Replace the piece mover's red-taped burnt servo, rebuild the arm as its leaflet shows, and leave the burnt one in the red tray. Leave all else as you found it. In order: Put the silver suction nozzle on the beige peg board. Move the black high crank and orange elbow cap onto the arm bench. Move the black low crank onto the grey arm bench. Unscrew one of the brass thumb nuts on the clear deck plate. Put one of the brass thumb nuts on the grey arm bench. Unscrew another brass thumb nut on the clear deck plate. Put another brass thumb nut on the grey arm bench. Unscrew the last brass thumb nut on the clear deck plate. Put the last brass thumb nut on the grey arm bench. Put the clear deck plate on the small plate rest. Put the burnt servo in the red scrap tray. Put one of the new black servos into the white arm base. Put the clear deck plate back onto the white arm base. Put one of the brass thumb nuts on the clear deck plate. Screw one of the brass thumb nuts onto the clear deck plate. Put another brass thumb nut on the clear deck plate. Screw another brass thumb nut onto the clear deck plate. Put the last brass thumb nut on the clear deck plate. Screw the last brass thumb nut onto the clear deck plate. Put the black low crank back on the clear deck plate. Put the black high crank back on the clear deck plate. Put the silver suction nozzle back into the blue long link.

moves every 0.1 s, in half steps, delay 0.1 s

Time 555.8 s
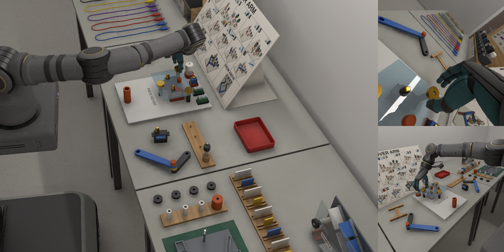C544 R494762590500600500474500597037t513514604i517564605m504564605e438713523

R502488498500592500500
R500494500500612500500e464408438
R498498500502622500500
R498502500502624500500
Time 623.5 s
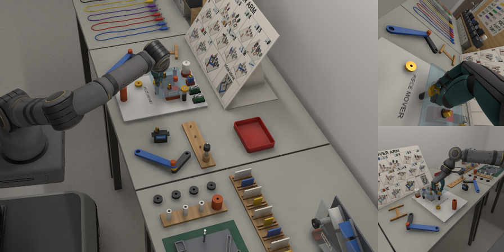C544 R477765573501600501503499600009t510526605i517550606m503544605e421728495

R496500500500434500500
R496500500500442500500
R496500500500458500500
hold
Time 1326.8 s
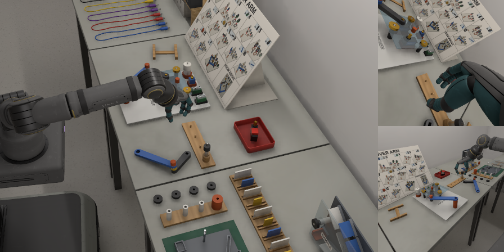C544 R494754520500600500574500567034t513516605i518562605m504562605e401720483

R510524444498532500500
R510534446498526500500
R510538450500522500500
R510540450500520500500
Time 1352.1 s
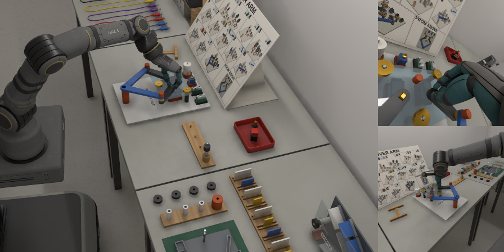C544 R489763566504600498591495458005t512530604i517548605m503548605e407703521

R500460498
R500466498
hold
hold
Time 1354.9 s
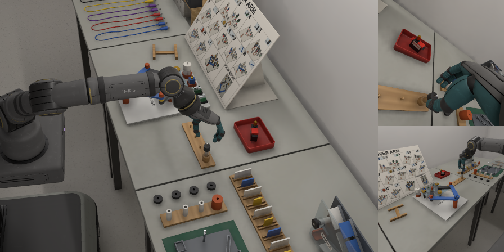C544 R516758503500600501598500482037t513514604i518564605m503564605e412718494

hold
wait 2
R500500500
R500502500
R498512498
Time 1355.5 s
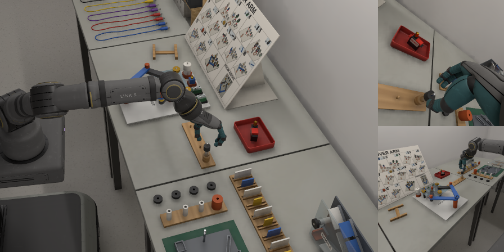C544 R516759502500600500598500482037t513514604i518564605m503564605e412718494

R496520496
R496524496
R496522498
R498520500
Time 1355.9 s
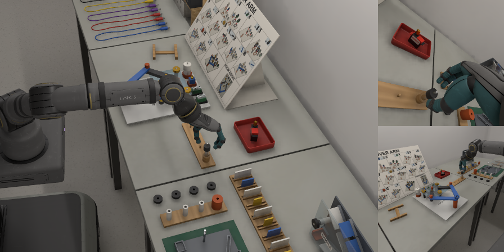C544 R516761501500600500598500482037t513514604i518564605m503564605e412718493

R500518500
R500516500
R500514500
R500510500
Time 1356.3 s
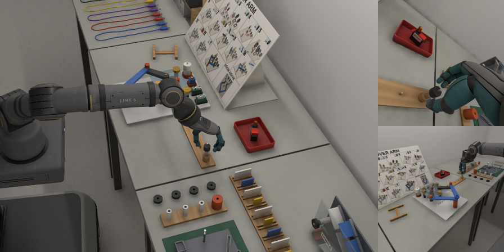C544 R515764501500600500598500482037t513514604i518564605m503564605e411719492

hold
R500502500
hold
hold
hold
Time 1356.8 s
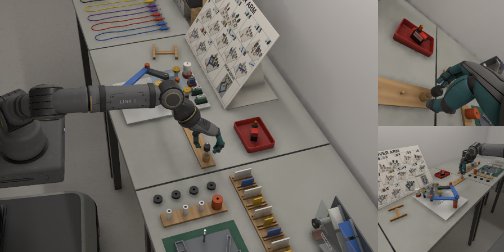C544 R515765501500600500598500482037t513514604i518564605m503564605e411719492

Rt500505500i500495500m500494500
hold
Rt500505500i500495500
Rt500504500i500495500m500494500
Rt500504500i500495500m500494500
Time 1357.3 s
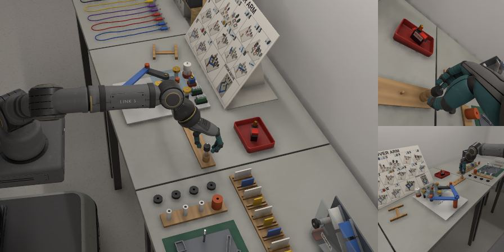C544 R515765501500600500598500482027t513519604i518559605m503558606e411719492

Rt500504500i500495500m500494500
Rt499504500i500495500m500494500
Rt499504500i500495500m500494500
Rt500504500i500495500m500494500
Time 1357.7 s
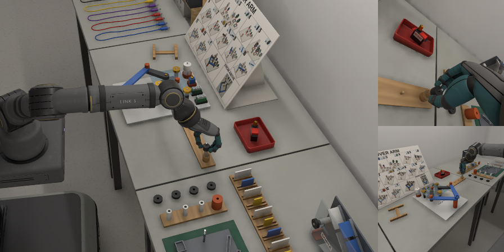C544 R515765501500600500598500482016t513523605i518553606m503551606e411719492

Rt500499500i500494500m500499499
Rt501508498i500495498m500497498
Rt501517495i500491496m501495497
Rt502522493i499490495m501494497
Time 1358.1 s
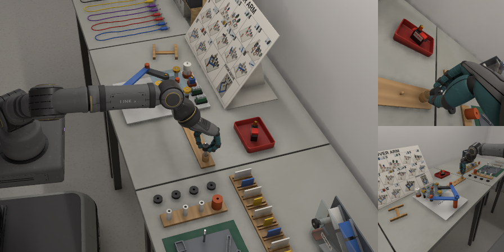C544 R515765501500600500598500482015t513523605i518550606m503549605e411719492

Rt501517495i499492497m500495498
Ri499491497m500494498
hold
hold
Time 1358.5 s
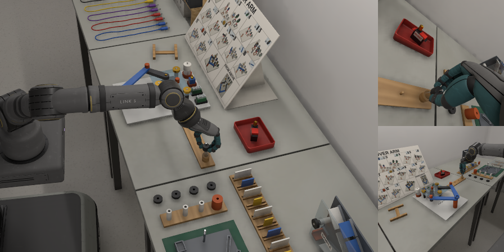C544 R515765501500600500598500482013t513525604i517550605m503550606e411719492

R500494500
R500490500
R500486500
R500484500
R500476500
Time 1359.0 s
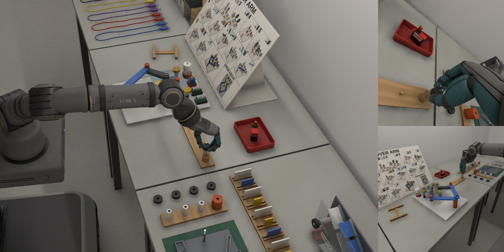C544 R515764501500600500598500482013t513525604i518550605m503550606e411719492

R500468502
R500462502
R500460502
R496454508
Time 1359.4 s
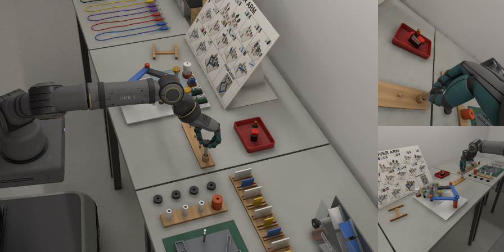C544 R515760501500600501598500482013t513525604i518550605m503550606e411718493

R492446514
R488440520
R484440524
R474450534
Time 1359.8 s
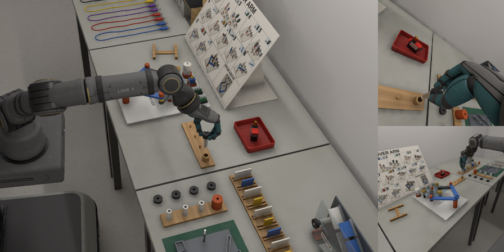C544 R514753503500600501598500482013t513525604i518550605m503550606e411716495

R462460548
R450472556
R446476560
R446480562t501517495m501493497
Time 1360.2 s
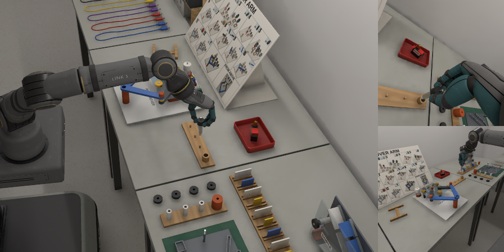C544 R510746509500600500598500482013t513525604i518550605m503550606e407712497

R446480564t501516495
R448482566
R446484566m500493497
R442488566
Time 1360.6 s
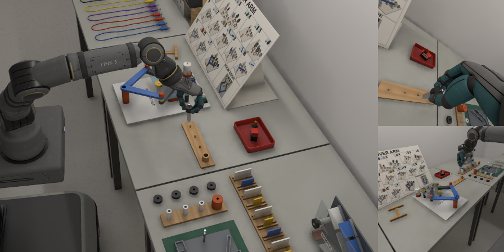C544 R501743519501600500598500482013t513525604i518550605m504550606e400706500

R436492564
R430494560
R426496558
R422498556t501518494i499489496
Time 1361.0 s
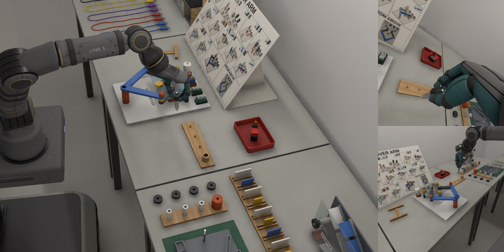C544 R492741529501600500598499482013t513525604i518550605m503550606e392701504

R422500554t501520493i499488495m501492496
R422500554t502522492i499487495m501491496
R424500554
R426500554e470504478
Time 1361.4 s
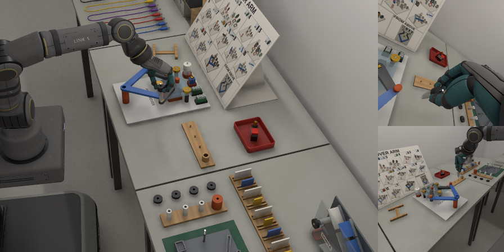C544 R480741537501600500598499482012t513525604i517550605m504549606e382698506

R426502556
R426500556
R424500558
R424498556
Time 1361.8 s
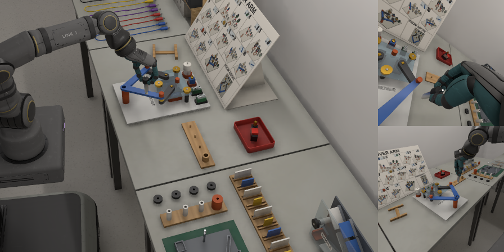C544 R469741546501600500598500482012t513525604i517550605m504550606e378698503

R428500554e490506488
R444502544
R460504532
R474506522t501518494i500489496m500492497
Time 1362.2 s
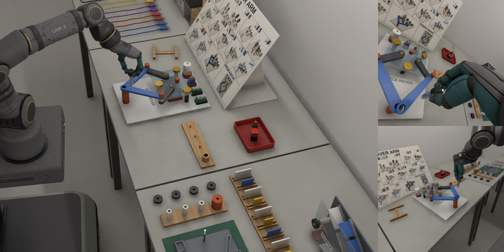C544 R457741554501600500598499482012t513525604i517550605m504550606e375699501

R480508518t500515495i500491497m500493497
R482510516
R484510516
R488514510t501515495
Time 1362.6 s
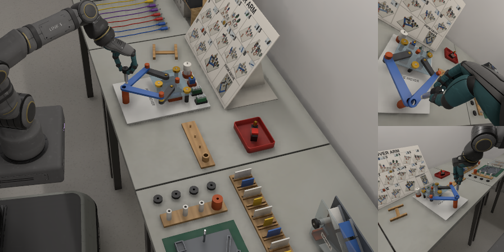C544 R453742558500600500598500482013t513525604i518550605m503550606e375699501

R492516506
R496514502
hold
hold
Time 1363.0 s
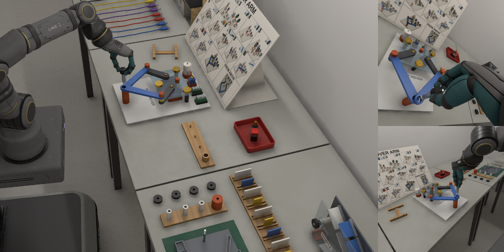C544 R452744559500600500598500482013t513525604i518550605m503550606e374699501

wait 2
R502500500
R504502500500500502500
R504504500498500504500
hold
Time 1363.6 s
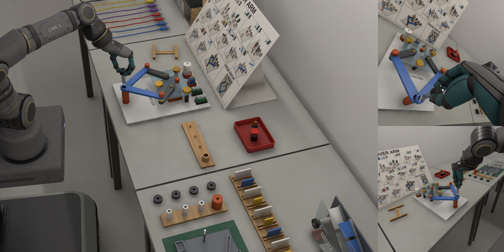C544 R452745559500600500598500482013t513525604i518550605m503550606e375699501

R502504502498500504500
R502504502500500504500
R502506502500500504500
R502506500
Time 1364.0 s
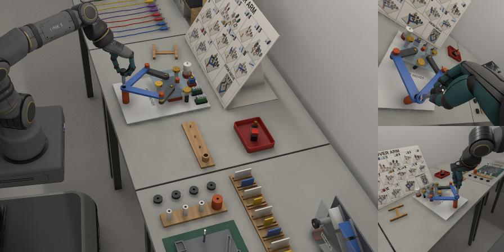C544 R452746560497600500598503482013t513525604i518550605m503550606e375699503

R502506500
R502506500
R502506500
R502506498
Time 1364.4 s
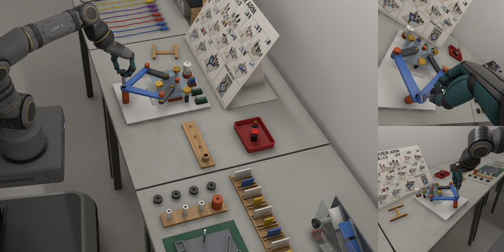C544 R452747560497600500598503482013t513525604i518550605m503550606e375699503

R500506498
R500506498
hold
R502502498
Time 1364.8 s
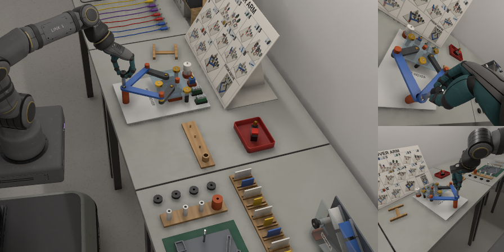C544 R452748560497600500598503482013t513525604i518550605m503550606e375699503

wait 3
R502500500
hold
R502500502
R502500504
hold
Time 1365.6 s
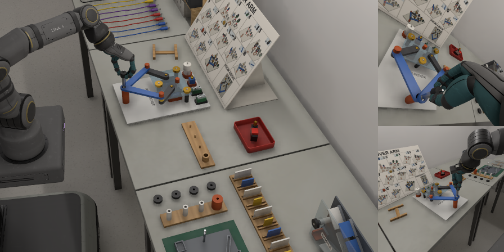C544 R452748560497600500598503482013t513525604i518550605m503550606e375699503

R500500506
R500500506
R500502506
R500502506
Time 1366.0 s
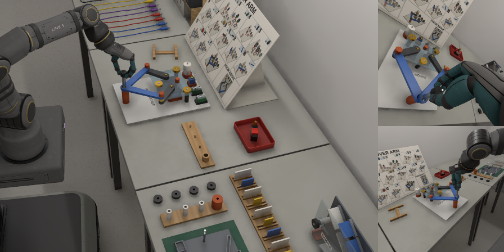C544 R452748561497600500598503482013t513525604i518550605m503550606e375698504

R500502506
R500500506
hold
hold
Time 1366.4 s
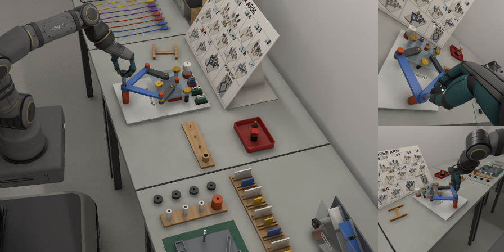C544 R452748562497600500598503482013t513525604i518550605m503550606e375698505

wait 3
R500500500
hold
R500502500
hold
R500504500
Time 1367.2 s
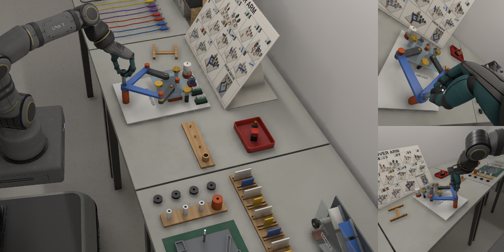C544 R452748562497600500598503482013t513525604i518550605m503550606e375698505

R500504498
R500506498
R502504498
R504504500
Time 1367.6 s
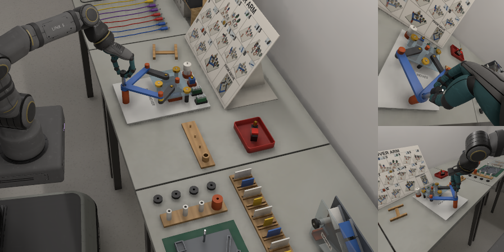C544 R451749562497600500598503482013t513525604i518550605m503550606e375698505

hold
R504502498
Re506502496
hold
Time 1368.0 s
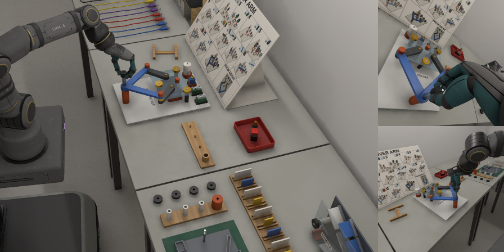C544 R452750562497600500598503482013t513525604i518550605m503550606e375698505

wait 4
R502500500
hold
R504502500
R504504500
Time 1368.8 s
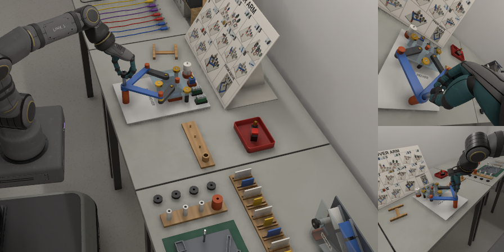C544 R452750562497600500598503482013t513525604i518550605m503550606e376698504

R504506500
R502506500
R502506498
R502506498
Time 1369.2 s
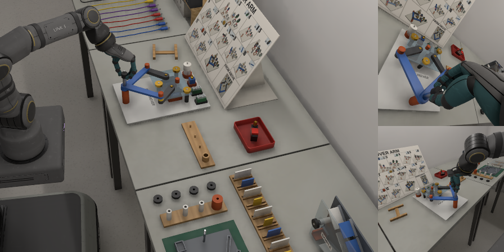C544 R452751562497600500598503482013t513525604i518550605m503550606e376698505

R502506498
R500506500
R500506500
R500506500
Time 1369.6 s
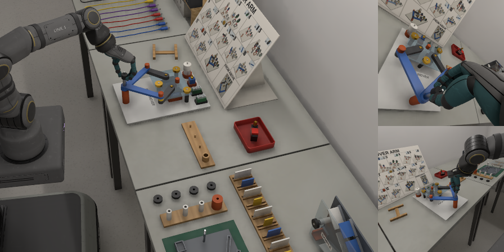C544 R452752562497600500598503482013t513525604i518550605m503550606e376698505

R502506500
R502506500
R502506500
R502506500
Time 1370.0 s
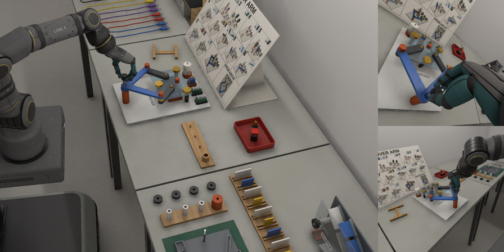C544 R452753562497600500598503482013t513525604i518550605m503550606e376698505

R500508498
R500510498
R500510498
R500512500
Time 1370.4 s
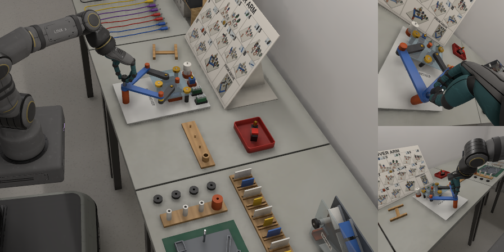C544 R452754562497600500598503482013t513525604i518550605m503550606e376698505

R500512500
R502512500
R502510500
R502510498
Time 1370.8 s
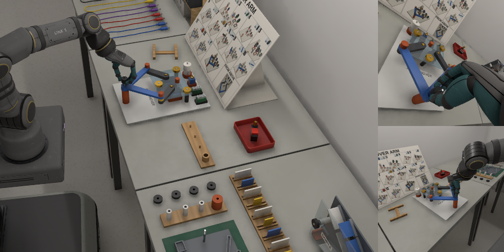C544 R452756562497600500598503482013t513525604i518550605m503550606e376698505

R500510498
R500512498
R500510498
R502508500
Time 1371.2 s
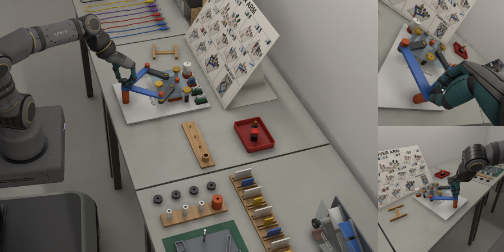C544 R452757562497600500598503482013t513525604i518550605m503550606e376698506

R502506500
R500506500
R500506500
R502506500
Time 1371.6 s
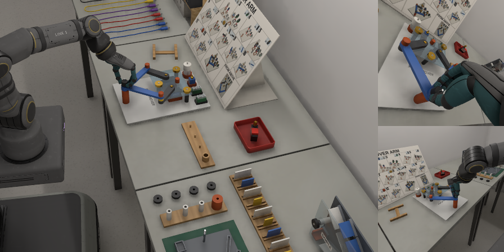C544 R452758562497600500598503482013t513525604i518550605m503550606e376697506

R502506500
R502508500t502517494i499490496m501492496
R502500500t502521493i499488496m501491496
hold
hold
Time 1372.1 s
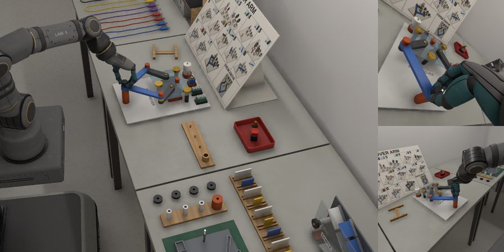C544 R452759562497600500598503482012t513524604i517549605m504549605e376697506

hold
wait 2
Rt501512497i500494498m500495498
Rt500501500i500499500m500499500
Rt500499500i500501500m500501500
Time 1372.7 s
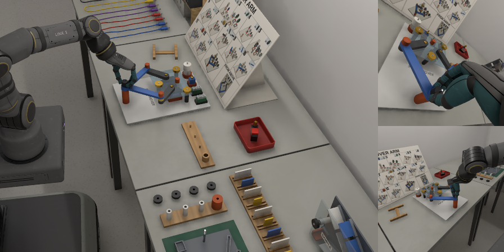C544 R452758562497600500598503482013t513524605i518550606m504549606e376697506

Rt500499500i500502500m500502500
Rt500499500i500503500m500503500
Rt500498500i500503500m500503500
Rt500493500i500511500m500511500
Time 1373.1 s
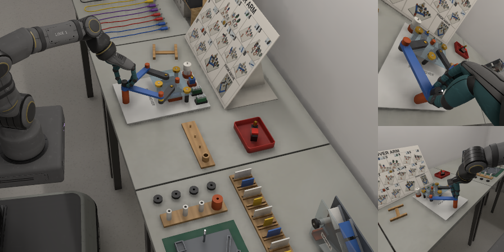C544 R452758562497600500598503482018t513521605i518552605m504552605e376697506

Rt500491499i500515499m500515499
Rt500494499i500516499m500516499
Rt500498500i500512499m500511499
Ri500501500m500501500
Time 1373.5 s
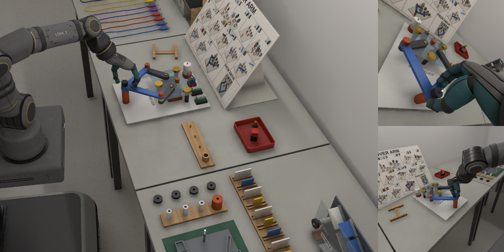C544 R452759562497600500598503482039t513514604i518566605m503566605e376697506

Rt500501500i500496501m500496501
hold
Rm500496501
R500500498i500498500m500497500
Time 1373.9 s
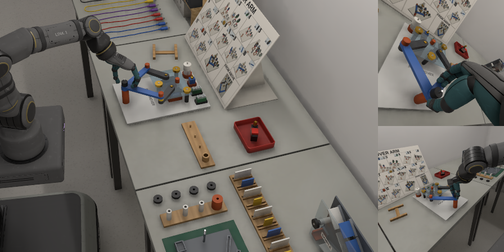C544 R452758562497600500598503482036t513515604i518564605m504564605e376697506

hold
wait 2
R502494500
R502486500
R502480500
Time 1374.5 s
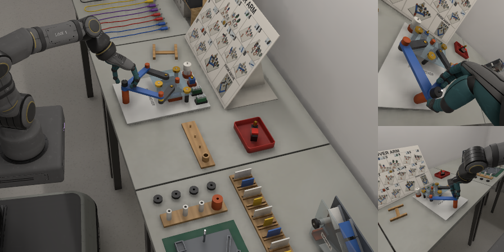C544 R452758562497600500598503482035t513515604i518563605m504562605e376697506

R502474500m500501500
R502464500500500498500
R500452500
R500442498500500496500
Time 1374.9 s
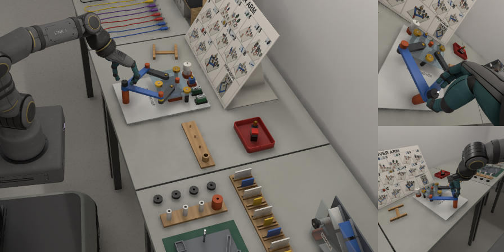C544 R452755562497600500598503482035t513515604i518563605m504563605e376698506

R498440498502500494500
R500454498
R500472498
hold
